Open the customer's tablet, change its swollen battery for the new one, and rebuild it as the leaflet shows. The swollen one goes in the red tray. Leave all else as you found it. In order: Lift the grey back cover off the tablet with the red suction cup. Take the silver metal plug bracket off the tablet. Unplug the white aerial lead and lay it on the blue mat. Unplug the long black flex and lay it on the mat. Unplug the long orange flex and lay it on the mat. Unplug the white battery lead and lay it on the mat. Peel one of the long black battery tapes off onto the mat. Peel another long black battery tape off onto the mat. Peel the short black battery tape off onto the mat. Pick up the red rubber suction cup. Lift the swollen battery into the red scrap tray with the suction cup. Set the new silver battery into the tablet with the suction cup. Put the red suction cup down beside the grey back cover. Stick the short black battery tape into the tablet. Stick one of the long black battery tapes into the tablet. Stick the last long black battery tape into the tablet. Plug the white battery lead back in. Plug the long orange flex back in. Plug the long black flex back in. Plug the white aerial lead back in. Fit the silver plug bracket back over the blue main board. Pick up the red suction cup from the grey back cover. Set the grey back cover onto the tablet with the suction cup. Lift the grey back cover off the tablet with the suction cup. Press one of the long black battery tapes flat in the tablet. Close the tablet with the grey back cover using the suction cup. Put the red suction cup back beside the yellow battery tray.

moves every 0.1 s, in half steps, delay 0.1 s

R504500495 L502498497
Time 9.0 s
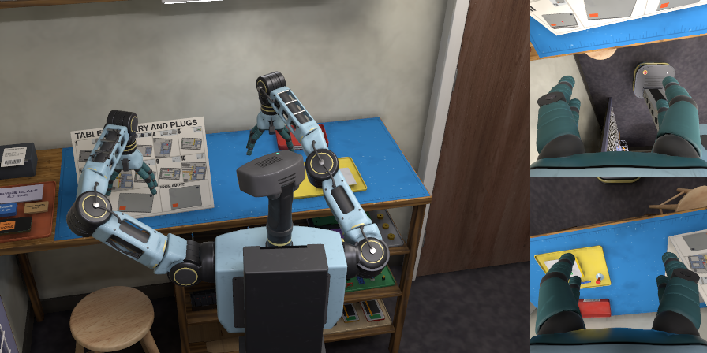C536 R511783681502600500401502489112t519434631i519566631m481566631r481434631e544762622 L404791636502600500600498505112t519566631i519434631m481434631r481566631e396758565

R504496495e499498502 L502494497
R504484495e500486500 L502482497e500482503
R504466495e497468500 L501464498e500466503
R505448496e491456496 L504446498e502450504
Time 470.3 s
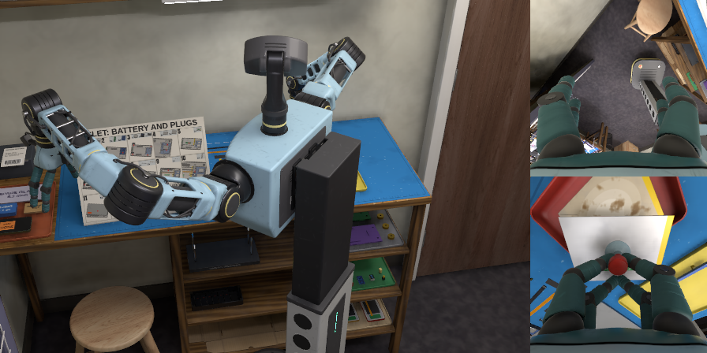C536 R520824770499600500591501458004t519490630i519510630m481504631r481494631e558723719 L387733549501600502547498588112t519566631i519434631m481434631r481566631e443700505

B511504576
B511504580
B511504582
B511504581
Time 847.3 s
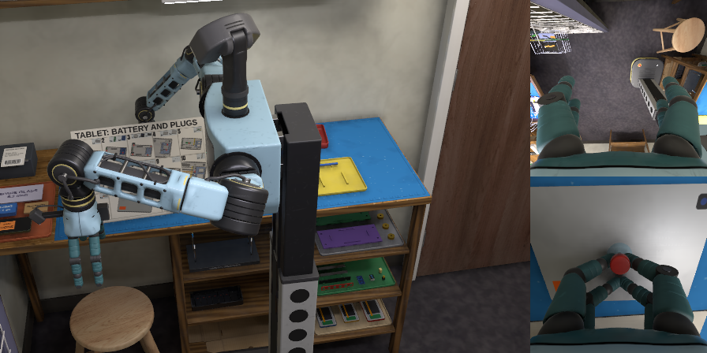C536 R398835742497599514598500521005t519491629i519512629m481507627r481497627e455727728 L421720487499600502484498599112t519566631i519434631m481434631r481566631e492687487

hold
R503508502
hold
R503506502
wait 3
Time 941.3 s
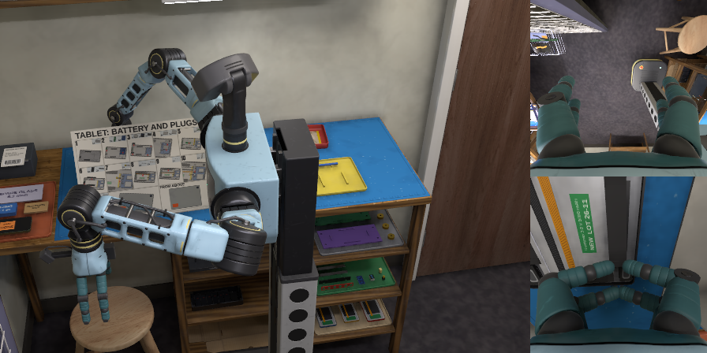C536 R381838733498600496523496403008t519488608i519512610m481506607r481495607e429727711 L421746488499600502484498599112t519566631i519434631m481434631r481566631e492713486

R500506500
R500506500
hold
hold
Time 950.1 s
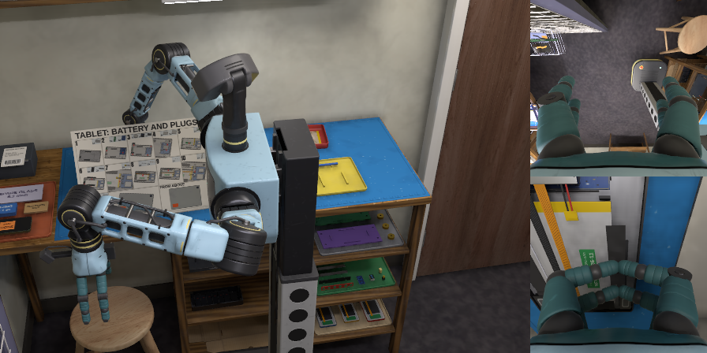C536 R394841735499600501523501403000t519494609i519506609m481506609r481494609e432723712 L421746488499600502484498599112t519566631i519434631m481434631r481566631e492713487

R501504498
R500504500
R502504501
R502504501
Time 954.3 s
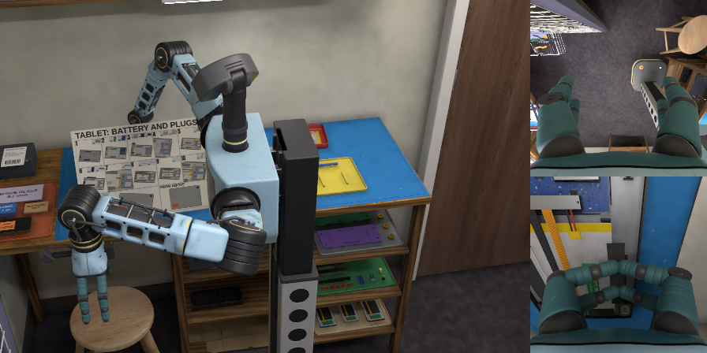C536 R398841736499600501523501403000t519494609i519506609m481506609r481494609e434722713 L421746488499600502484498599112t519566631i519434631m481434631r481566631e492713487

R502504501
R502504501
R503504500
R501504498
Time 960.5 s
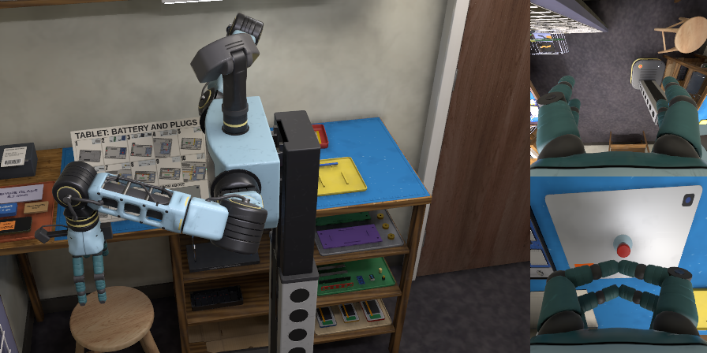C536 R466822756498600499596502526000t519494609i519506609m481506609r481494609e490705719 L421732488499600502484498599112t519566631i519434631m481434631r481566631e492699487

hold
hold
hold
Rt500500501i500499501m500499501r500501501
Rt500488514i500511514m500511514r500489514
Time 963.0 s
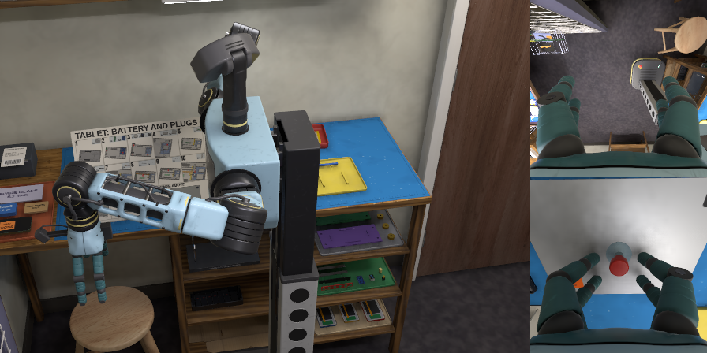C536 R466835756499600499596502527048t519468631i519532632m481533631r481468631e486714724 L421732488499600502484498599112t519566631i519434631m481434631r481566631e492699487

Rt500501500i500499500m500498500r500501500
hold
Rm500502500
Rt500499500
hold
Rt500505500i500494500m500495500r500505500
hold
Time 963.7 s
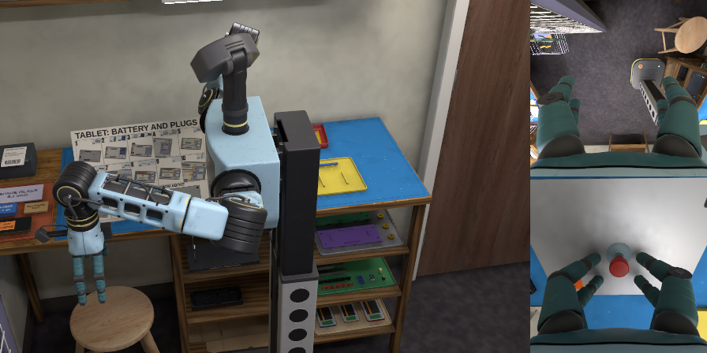C536 R466835756499600499596502527041t519471631i519529632m481529631r481471631e486714724 L421733488499600502484498599112t519566631i519434631m481434631r481566631e492699487

Rt500505500m500495500r500506500
Rt500506500i500494500m500495500r500506500
Rt500506500i500494500m500495500r500506500
Rt500506500i500494500m500495500r500506500
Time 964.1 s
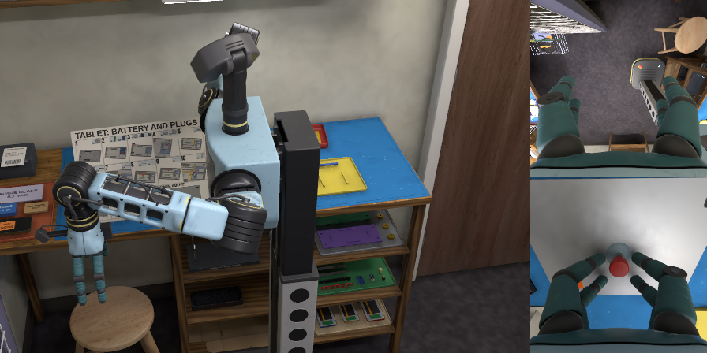C536 R466835756499600499596501527029t519478631i519523632m481524631r481477631e486714724 L421733488499600502484498599112t519566631i519434631m481434631r481566631e492699487

Rt500506500i500494500m500495500r500506500
Rt500506500i500494500m500495500r500506500
Rt500506500i500494500m500495500r500506500
Rt500506500i500494500m500495500r500506500
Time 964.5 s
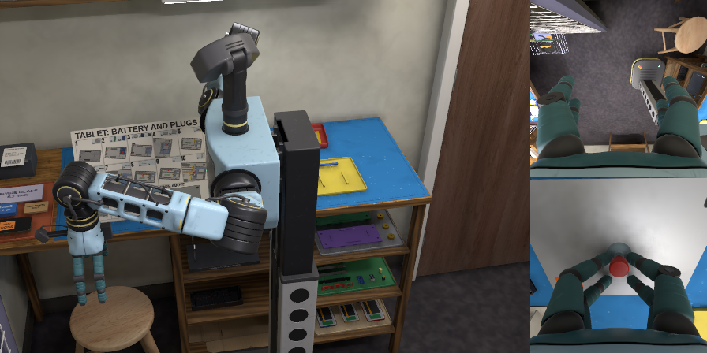C536 R466835756499600499596501527015t519485631i519516632m481518631r481484631e486714724 L421733488499600502484498599112t519566631i519434631m481434631r481566631e492699487

Rt500506500i500494500m500495500r500506500
Rt500506500i500494500m500495500r500506500
Rt500501499i500499499m500495500r500506499
Rt500500499m500495500r500506500
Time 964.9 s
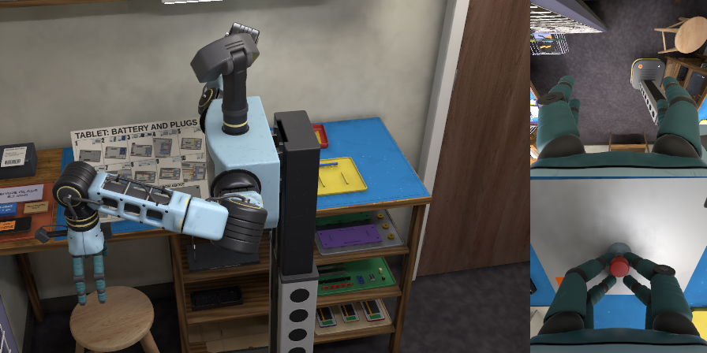C536 R466835756499600499596502527009t519489632i519514632m481513631r481491631e486714724 L421733488499600502484498599112t519566631i519434631m481434631r481566631e492699487

Rm500495500r500505500
Rm500495500
Rm500495500
Rt500505498i500492497m500493497r500507497
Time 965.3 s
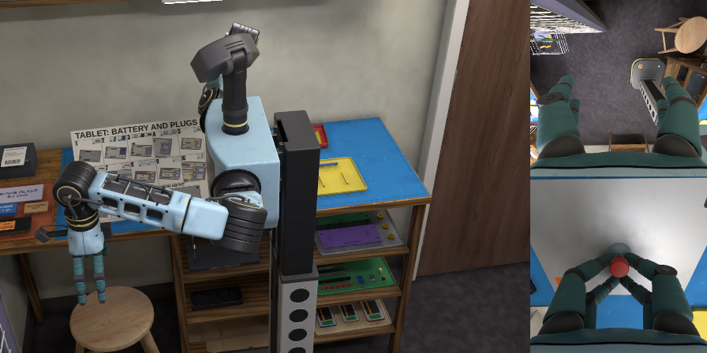C536 R466835756499600499596501527008t519489631i519513631m481507631r481495631e486714724 L421733488499600502484498599112t519566631i519434631m481434631r481566631e492699487

Rt500515493i500478489m500480488r500522487
Rt500523487i500466479m500469477r500533476
Rt500525485i500464475m500466474r500535472
Rt500521489i500468480m500471479r500531477
Rt500514493i500476487m500478487r500524485
Rt500510496i500483492m500485492r500517490
R501494498
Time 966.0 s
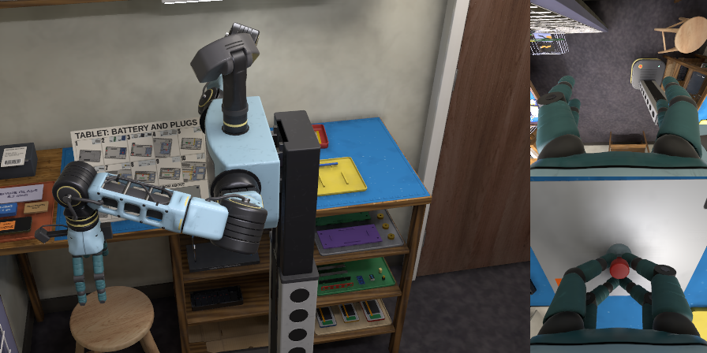C536 R466835756499600499596501527005t519490630i519511630m481506630r481496631e486714724 L421733488499600502484498599112t519566631i519434631m481434631r481566631e492699487

R501490498
R501486498
R503486500
R501486498
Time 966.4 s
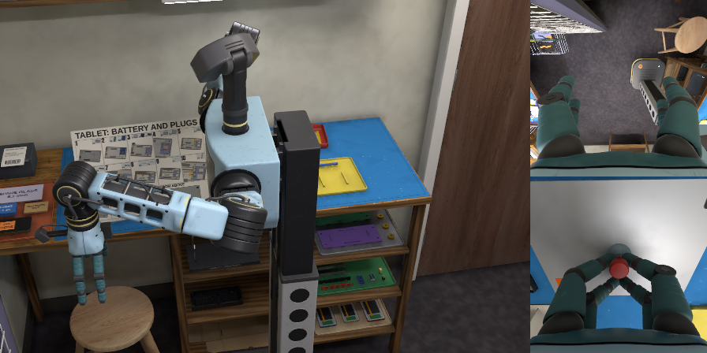C536 R466834756499600499596501527006t519490630i519512631m481507630r481496631e486713724 L421732488499600502484498599112t519566631i519434631m481434631r481566631e492699487

R501486498
R501486498t500513494i500479490m500480489r500521488
R500486500t500516492i500476487m500477486r500524485
R500486500t500518491i500472484m500474483r500527482
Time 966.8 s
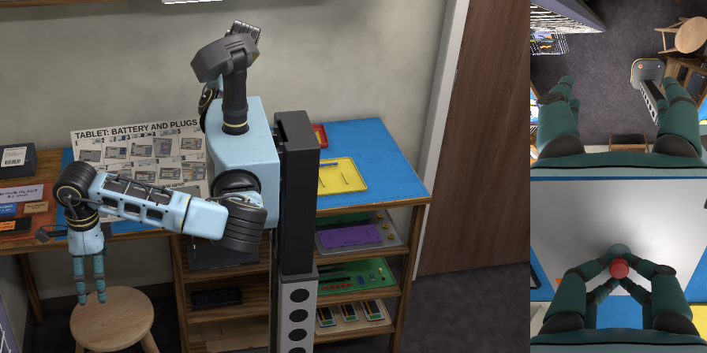C536 R466832756499600499596501527005t519490630i519511630m481506630r481496631e487711723 L421733488499600502484498599112t519566631i519434631m481434631r481566631e492699487

R500488500t500520489i500469481m500471480r500530478
Rt500522488i500466478m500468477r500533475
Rt500523487i500465476m500467475r500534473
hold
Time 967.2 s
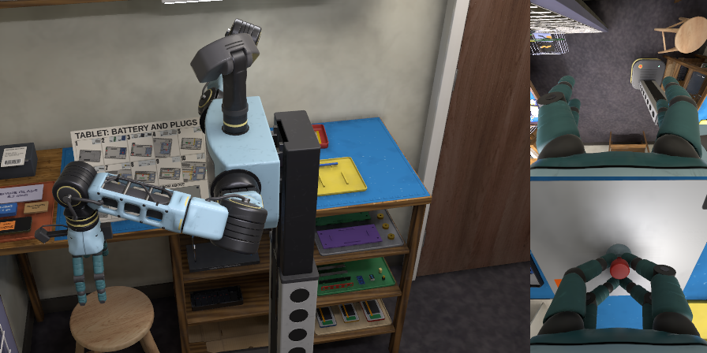C536 R466830756499600499596502527004t519491630i519511630m481506630r481496630e487710723 L421733488499600502484498599112t519566631i519434631m481434631r481566631e492699487

hold
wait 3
R487496497500502500500
R469494494
R455492490
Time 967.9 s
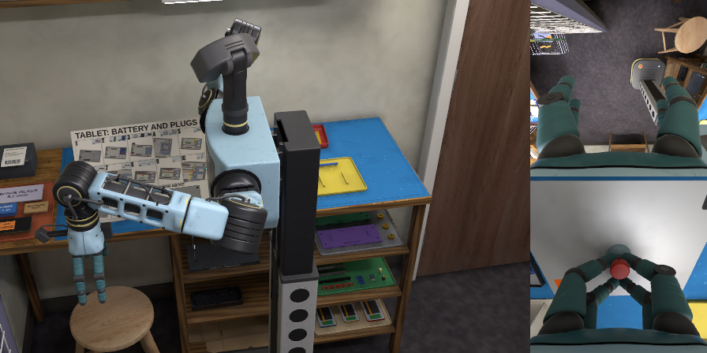C536 R464830756499600499596501527004t519491630i519511630m481506630r481496630e486710723 L421732488499600502484498599112t519566631i519434631m481434631r481566631e492699487

R443492489500502500500
R439492488
R434494487
R433498486500502500500
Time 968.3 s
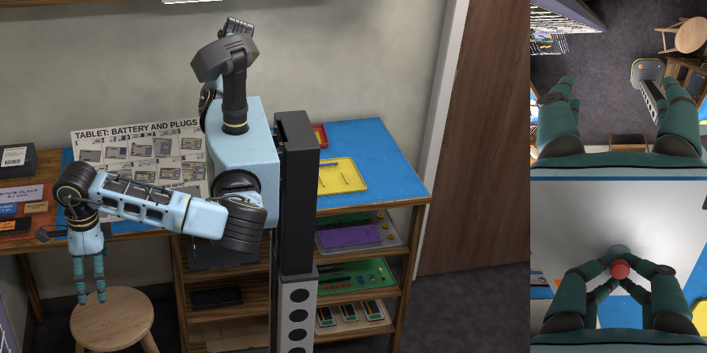C536 R454829754499600499597501526004t519491630i519511630m481506630r481496630e480709723 L421733488499600502484498599112t519566631i519434631m481434631r481566631e492699487

R433498486
R431498485
R431498485502502501500
R431498485e472510506
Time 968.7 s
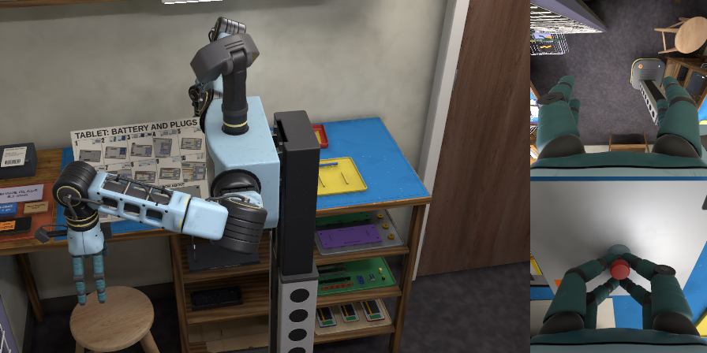C536 R443829752499600499597501525003t519491630i519511630m481506630r481496630e474709724 L421733488499600502484498599112t519566631i519434631m481434631r481566631e492699487

R431498485
R433498486
R433498486
R434498484499502502500
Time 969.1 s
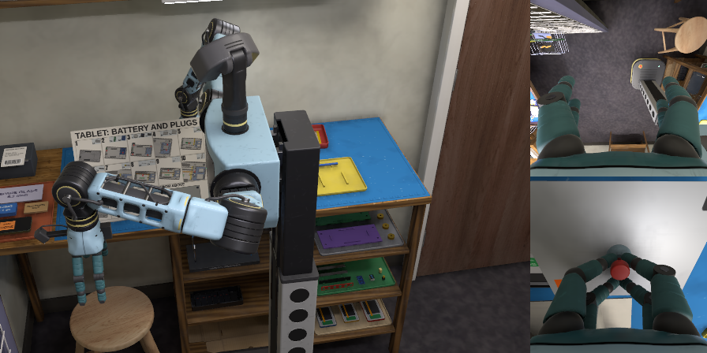C536 R431829750499600500597501524003t519491630i519511630m481506630r481496630e469711725 L421733488499600502484498599112t519566631i519434631m481434631r481566631e492699487

R434500484
R434500484i500472480m500468476
R434500484
R516498502500500500500t500498503i500501503m500499501r500499501
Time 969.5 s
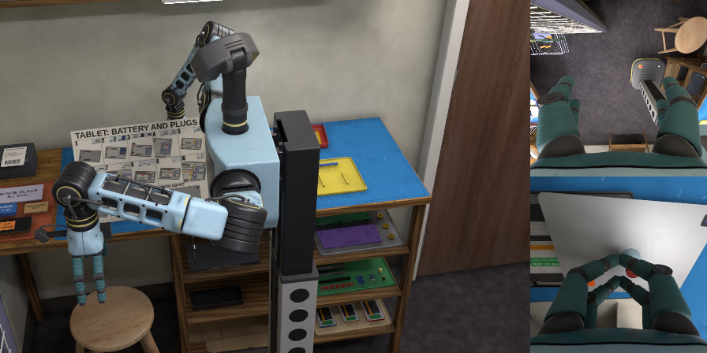C536 R420829748499600499597501524000t519496628i519505628m481505630r481497630e465715726 L421733488499600502484498599112t519566631i519434631m481434631r481566631e492699487

hold
Rt500499503i500500502
Rt500501499i500496498m500495498r500505497
Rt500512494i500481490m500480490r500520489
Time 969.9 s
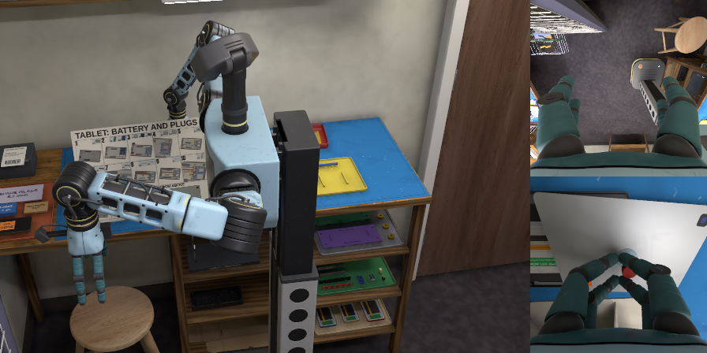C536 R425829749499600499597501524000t519493631i519507631m481506631r481495632e467713726 L421732488499600502484498599112t519566631i519434631m481434631r481566631e492699487

Rt500513493i500479488m500478488r500522487
R500498500t500500498i500494496m500493495r500507495
R502494501t500481501i500517501m500517500r500482500
R506492502t500473501i500530501m500530500r500469500
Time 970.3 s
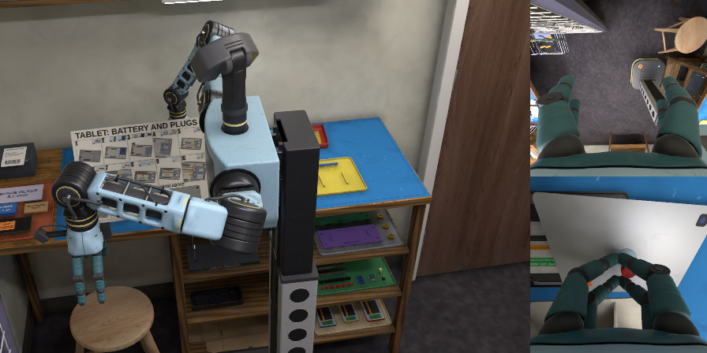C536 R424828749499600499597501524010t519485630i519511630m481511630r481489631e467713726 L421733488500600502484498599112t519566631i519434631m481434631r481566631e492699487

R512492501t500474502i500529502m500529501r500471501
R516496502t500485500i500519500r500481500
R516498502
hold
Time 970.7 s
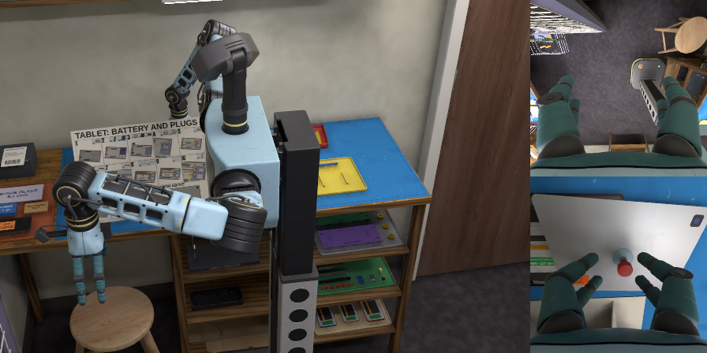C536 R426828749499600499597501524054t519465631i519535631m481535631r481466631e467712725 L421733488499600502484498599112t519566631i519434631m481434631r481566631e492699487

hold
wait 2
R504500498
R505502494502502501500
R506502489502504501500
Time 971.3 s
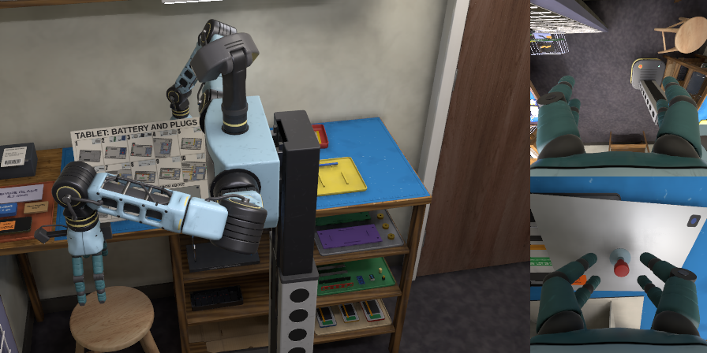C536 R427828749499600499597501523056t519464631i519536631m481536631r481464631e468712725 L421733488499600502484498599112t519566631i519434631m481434631r481566631e492699487

R505504486502504504500
R505504486502506504500
R505506486502506504500
R505506486502506504500
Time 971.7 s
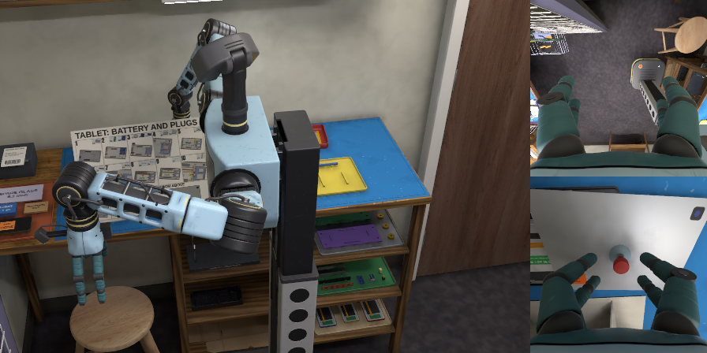C536 R427829747497600501598503520056t519464631i519536631m481536631r481464631e467711725 L421733488499600502484498599112t519566631i519434631m481434631r481566631e492699487

R505508486502506504500
R505508486502506504500
R506508489
R503510492
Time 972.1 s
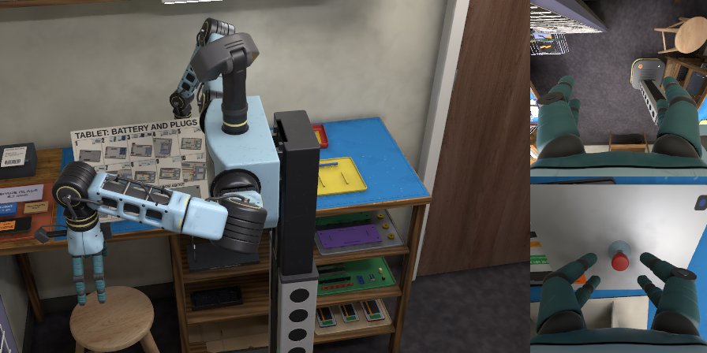C536 R428830745495600502598505517056t519464631i519536631m481536631r481464631e466710725 L421733488499600502484498599112t519566631i519434631m481434631r481566631e492699487

R502512494
R502514497
R503512500
hold
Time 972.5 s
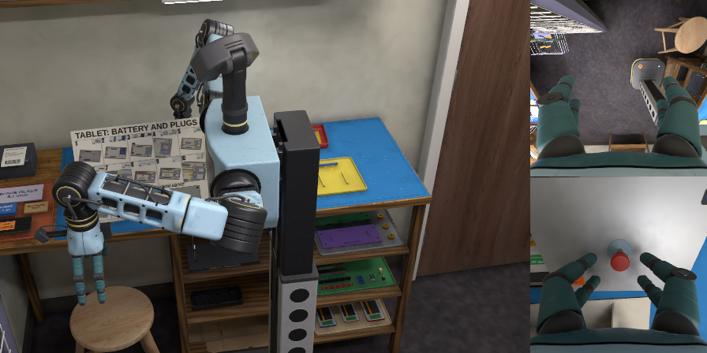C536 R428833745495600502598505517056t519464631i519536631m481536631r481464631e465711725 L421733488499600502484498599112t519566631i519434631m481434631r481566631e492699487

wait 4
R500500500
R502500501
hold
R502500501
hold
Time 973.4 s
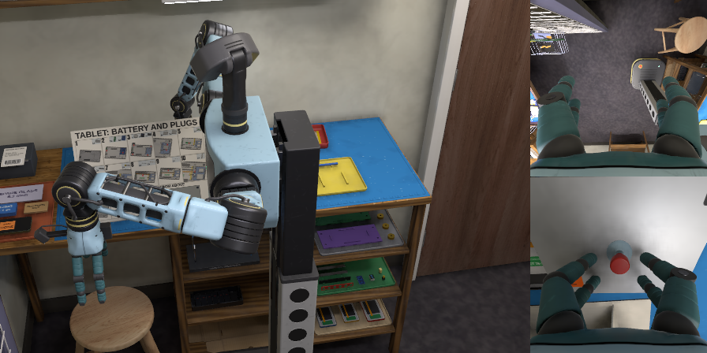C536 R428833745495600502598505517056t519464631i519536631m481536631r481464631e465712725 L421733488499600502484498599112t519566631i519434631m481434631r481566631e492699487

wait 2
Rt500505500i500495500m500495500r500505500
R503498502
Rt500505500i500495500m500495500r500505500
Rt500505500i500495500m500495500r500505500
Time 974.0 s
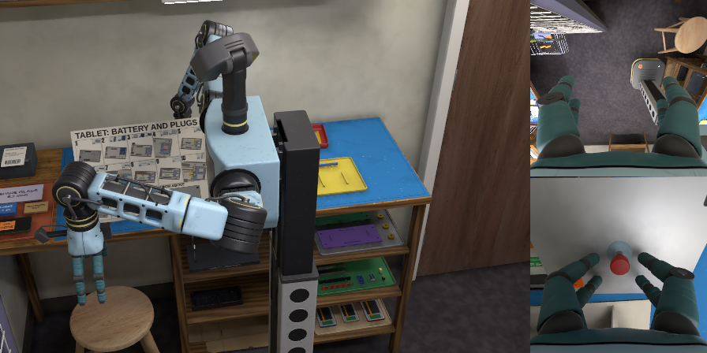C536 R428833745495600502598505517047t519469631i519532631m481532631r481468631e465712725 L421733488499600502484498599112t519566631i519434631m481434631r481566631e492699487

Rt500505500i500495500m500495500r500505500
Rt500505500i500495500m500495500r500505500
Rt500505500i500495500m500495500r500505500
Rt500505500i500495500m500495500r500505500
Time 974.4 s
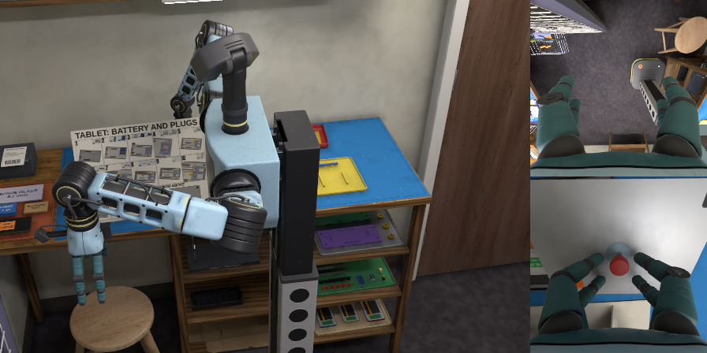C536 R428833745495600502598505517036t519475631i519527631m481527631r481474631e465712725 L421733488499600502484498599112t519566631i519434631m481434631r481566631e492699487

Rt500505500i500495500m500495500r500505500
Rt500505500i500495500m500495500r500505500
Rt500505500i500495500m500495500r500505500
Rt500505500i500495500m500495500r500505500
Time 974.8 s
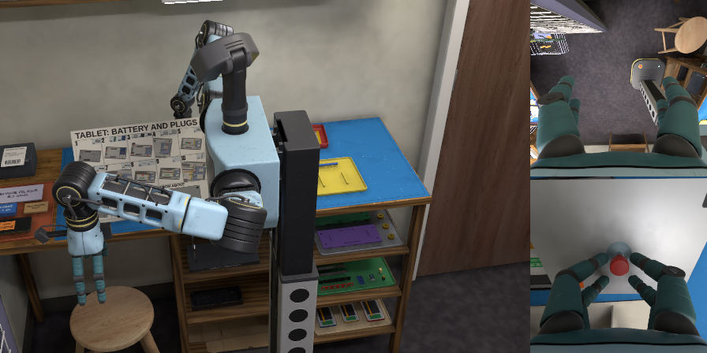C536 R428833745495600502598505517024t519481631i519521631m481521631r481480631e465712725 L421733488499600502484498599112t519566631i519434631m481434631r481566631e492699487

Rt500505500i500495500m500495500r500505500
Rt500505500i500495500m500495500r500505500
Rt500505500i500495500m500495500r500505500
Rt500505500i500495500m500495500r500505500
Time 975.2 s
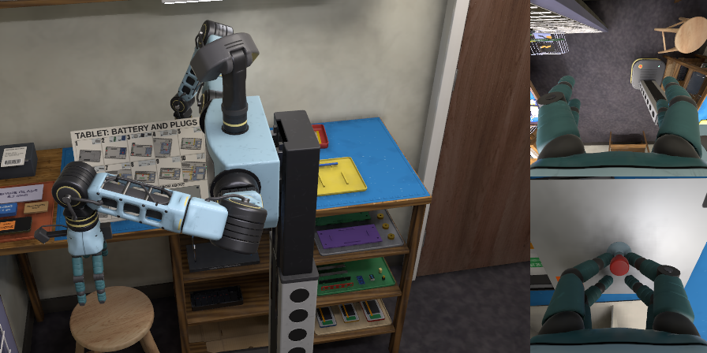C536 R428833745495600502598505517011t519488631i519515631m481514631r481486631e465712725 L421733488499600502484498599112t519566631i519434631m481434631r481566631e492699487

Rt500505500i500495500m500495500r500505500
Rt500500499i500499500m500495500r500505500
Rt500493500i500504500m500505500r500495500
R502500497t500492499i500504499
